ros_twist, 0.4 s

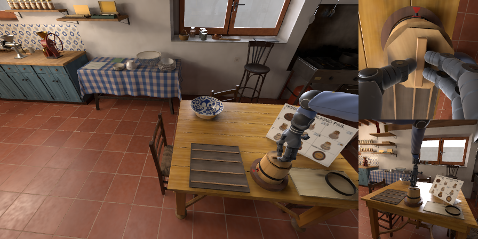R 809 -349 1007, -11 -2 -99, -96 -27 11, 10, tips 0 -14 176, 15 19 178, -15 19 178. Base. Camera 137 21 1730, 70 27 -66, 35 -94 -1

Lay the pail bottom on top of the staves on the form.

twist: {linear: {x: 0.000, y: -0.006, z: -0.005}, angular: {x: 0.01, y: -0.07, z: 0.00}}
gripper: {position: 0.000}
thumb: {thumb_x: 0.000, thumb_y: 0.000, thumb_z: 0.000}
index: {index_x: 0.000, index_y: 0.000, index_z: 0.000}
middle: {middle_x: 0.000, middle_y: 0.000, middle_z: 0.000}
cmd_vel: {linear: {x: 0.000, y: 0.000}, angular: {z: 0.000}}
